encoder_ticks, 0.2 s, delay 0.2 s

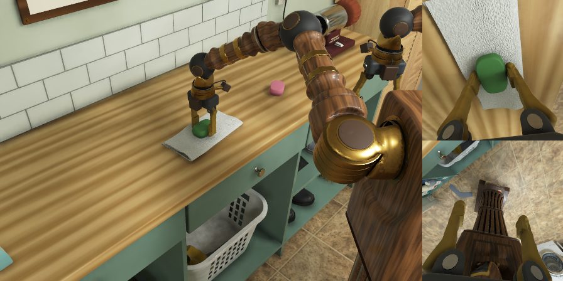R joints 125 2 75 97 124 75 -95, 359 65 1078, 0 0 -100, 0 -100 0, 100. L joints 112 4 -50 81 58 -57 73, 471 510 912, 1 -1 -100, -64 -77 0, 50. Torso joints 404. Camera -526 487 1626, 79 0 -61, 0 -100 1
3473,2076,2903,3153,3455,2905,973,100,3327,2096,1476,2968,2710,1399,2873,50,404

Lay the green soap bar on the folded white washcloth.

3473,2076,2903,3153,3455,2905,973,100,3326,2096,1475,2966,2709,1398,2875,72,404
